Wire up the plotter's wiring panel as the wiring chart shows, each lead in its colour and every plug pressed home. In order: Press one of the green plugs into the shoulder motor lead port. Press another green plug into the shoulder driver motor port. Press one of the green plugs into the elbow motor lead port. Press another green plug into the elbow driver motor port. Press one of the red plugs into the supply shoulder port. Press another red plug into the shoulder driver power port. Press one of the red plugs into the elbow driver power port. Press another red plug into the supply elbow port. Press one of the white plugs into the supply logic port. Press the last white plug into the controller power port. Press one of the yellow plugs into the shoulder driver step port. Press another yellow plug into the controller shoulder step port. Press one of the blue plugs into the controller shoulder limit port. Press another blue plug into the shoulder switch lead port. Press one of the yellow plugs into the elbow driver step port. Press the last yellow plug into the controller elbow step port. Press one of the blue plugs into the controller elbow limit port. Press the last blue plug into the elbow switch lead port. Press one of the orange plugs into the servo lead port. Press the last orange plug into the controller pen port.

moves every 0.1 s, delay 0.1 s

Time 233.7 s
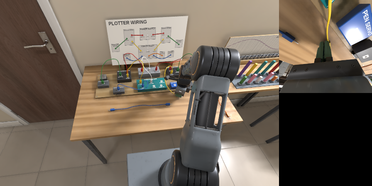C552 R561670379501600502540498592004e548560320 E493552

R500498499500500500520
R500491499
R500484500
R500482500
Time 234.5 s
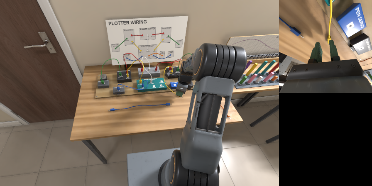C552 R561662379501600502540498592024e547556316 E493552

hold
R499503503500501500497
R499507507499502499500
R500511510498507496500
R500513510497511494500
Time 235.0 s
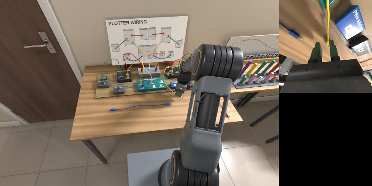C552 R561666382504600499547499588021e547558319 E493552

R500514506498508496500
R500514502
R500510500
R500505500
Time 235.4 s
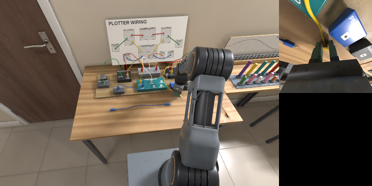C552 R561670383506600498551499586021e547562323 E493552

R500502500
R500501500
R500501500500500500479
R500500500
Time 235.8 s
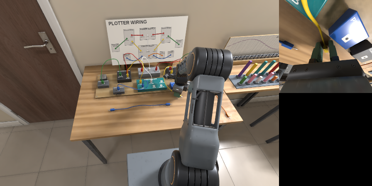C552 R561671383506600498551499586021e547563323 E493552

hold
hold
hold
hold
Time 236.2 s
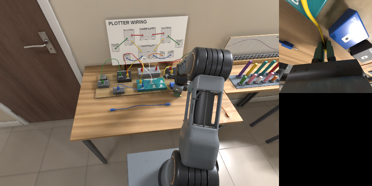C552 R561671383506600498551499586010e547563323 E493552

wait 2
R500493501
R499485502500500501500
R496472504498501507500
R492463505496502514500
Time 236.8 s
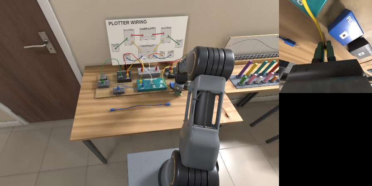C552 R560662384500600496552504586010e547560321 E493552

R487464505497502522500
R483470504498503528500
R481479503500504531500
R481486503504505531500
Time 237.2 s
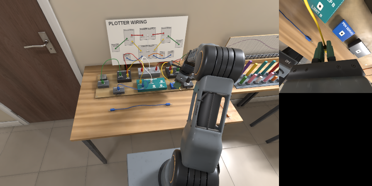C552 R553651385461592496549525583010e551559319 E493552

R481491505508507530500
R482493507512508528500
R483494510515510526500
R485495512517512523500
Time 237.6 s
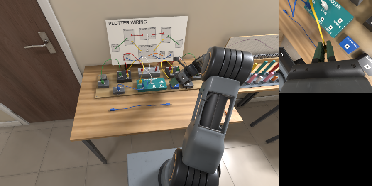C552 R546648388432572514548529583010e556560318 E493552

R486496514519515520500
R487497517521517517500
R489498520522519513500
R490499521521521509500
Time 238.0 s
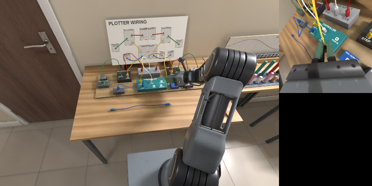C552 R540646397426541553563516576010e557561319 E493552

R491502521521523505500
R493504520519523502500
R496507516515520500500
R497510512510516499500
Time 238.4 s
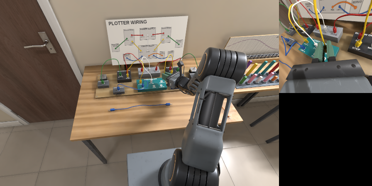C552 R537647404443524579581503558010e553563322 E493552

R498513507505509498500
R498512504502503499500
R499507502
R499503500
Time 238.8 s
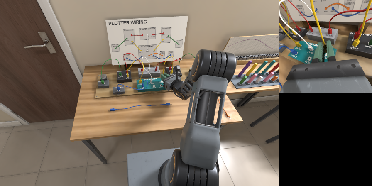C552 R536652406450520584586499552010e552567325 E493552

hold
hold
hold
R500502500
R500504500499500500500
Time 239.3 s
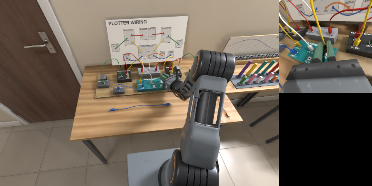C552 R536652406450520584586499552010e552567326 E493552

R500505500
R500505500
R500505500
R500505500
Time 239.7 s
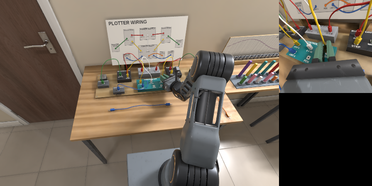C552 R536654406450521584586499552010e552568327 E493552

R500506500
R500507500
R500507500
R500507500
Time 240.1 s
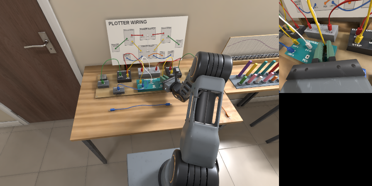C552 R536656406450520584586499552010e552570328 E493552

R500509500499500499500
R500510500498500498500
R500512501497501498500
R500510500
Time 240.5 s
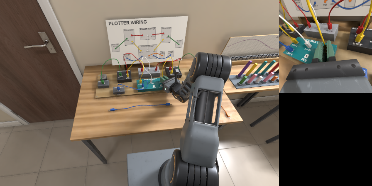C551 R536657406450520584586499551010e552571329 E493552

R500510500497500499500
hold
hold
R500505500499500499500
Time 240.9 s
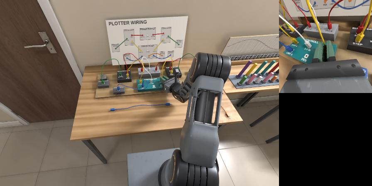C551 R536657406450520584586499552010e552571329 E493552

R500501500500501500513
R500500500
hold
hold
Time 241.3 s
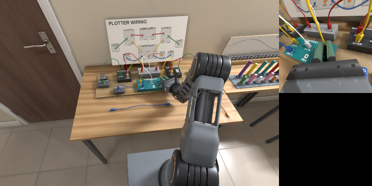C552 R536657406450520584586499551014e552571328 E493552

hold
R500499500
R501499499
R504498494
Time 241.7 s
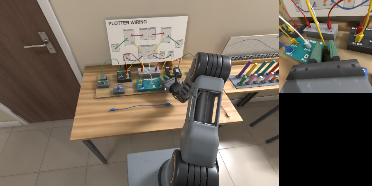C552 R537657406450520584586499551023e552570328 E493552

R507496488500498499500
R510493482502493494500
R511489480504486489500
R508489481507477482500
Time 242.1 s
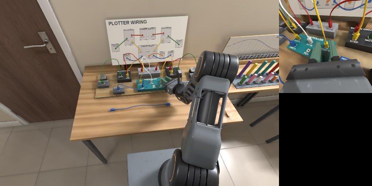C552 R541654398441524577577487562023e556566324 E493552

R505489484509470477500
R504490487511467476500
R503490488513467477500
R501491489515466477500
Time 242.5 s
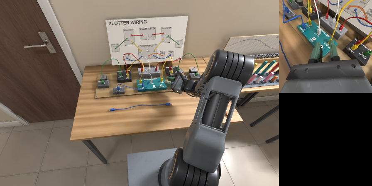C552 R542649392422537550531454583023e560564320 E493552

R498491490516466478500
R493492489517466480500
R488494488518466481500
R483496487519466483500
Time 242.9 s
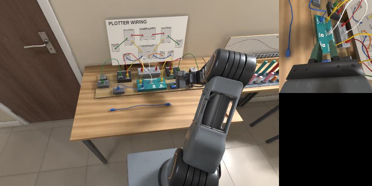C552 R539647388418551524480435573023e558562319 E493552

R480497486519466484500
R476498485519466485500
R472500484519466486500
R467501483520465487500
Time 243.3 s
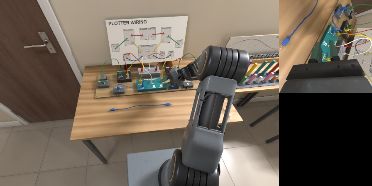C552 R529646381425566500437429531023e550558318 E493552

R463502482520465488500
R458502481520465489500
R455503481520464490500
R449504479520464491500
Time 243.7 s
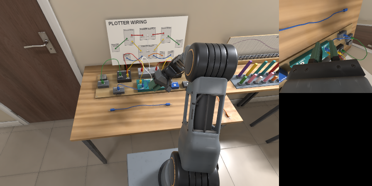C552 R509647373444582486425443465023e538553314 E493552

R446506478519464492500
R445507478519464492500
R446507480519463493500
R449509481519463494500
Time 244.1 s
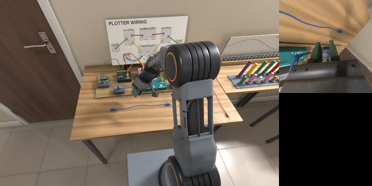C552 R485650364463592486453468418023e525550309 E493552

R452511482519463494500
R457513484518464494500
R462514487516466495500
R469517490513473496500
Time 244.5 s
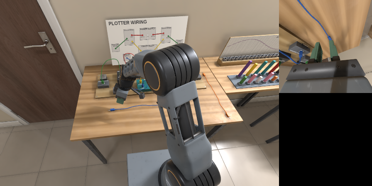C552 R467656358477597494500494400023e513551306 E493552

R477518493510480497500
R487517495505489499500
R494513498
R499508499
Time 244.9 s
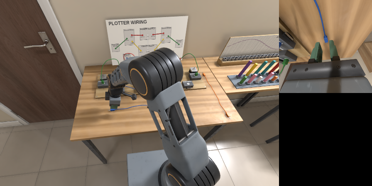C552 R462662356479598497514500401023e507555307 E493552

hold
hold
hold
R500506500500501500497
R499512500
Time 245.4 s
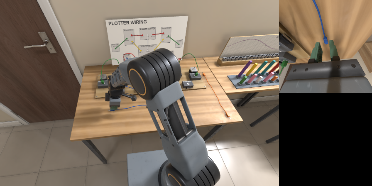C552 R462664356479598498513500401023e507555307 E493552

R499517500500502500500
R500517500
R501513500
R500508500
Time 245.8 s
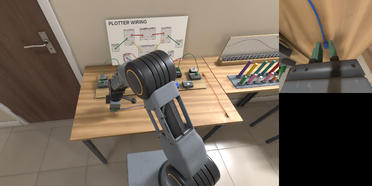C552 R462670356479598498511500401020e505559310 E493552

hold
R500501500
hold
R500500500500500500479
R500500500
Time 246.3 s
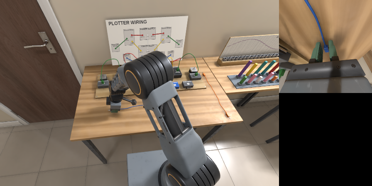C552 R462672356479598498511500401020e504559311 E493552

hold
hold
hold
hold
hold
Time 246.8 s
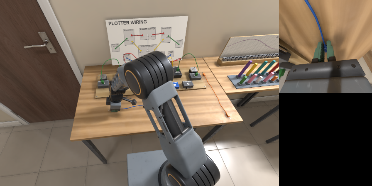C552 R462672356479598498511500401010e504559311 E493552

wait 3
R501493500
R505486500500500499500
R517476500499498495500
R530471500498495489500
